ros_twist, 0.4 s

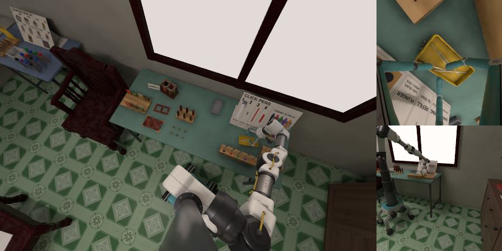R 621 -119 765, -14 16 -98, -65 73 21, 34, tips 0 -24 168, 20 12 168, -20 12 168. Base. Head 39 69. Camera 21 29 2039, 28 23 -93, 63 -78 0

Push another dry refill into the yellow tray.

twist: {linear: {x: 0.004, y: 0.000, z: -0.003}, angular: {x: 0.00, y: 0.00, z: 0.00}}
gripper: {position: 0.034}
thumb: {thumb_x: 0.000, thumb_y: 0.000, thumb_z: 0.000}
index: {index_x: 0.000, index_y: 0.000, index_z: 0.000}
middle: {middle_x: 0.000, middle_y: 0.000, middle_z: 0.000}
cmd_vel: {linear: {x: 0.000, y: 0.000}, angular: {z: 0.000}}
head: {pan: 0.00, tilt: 0.00}
